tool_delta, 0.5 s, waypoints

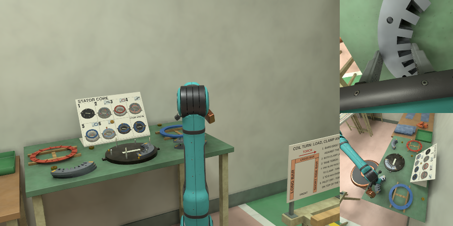R 100 589 1752, 0 100 -1, -42 1 91, 51. Base. Camera 641, -1 24 97, 100 5 0

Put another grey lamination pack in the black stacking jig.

R576540443499499420490 B500500500
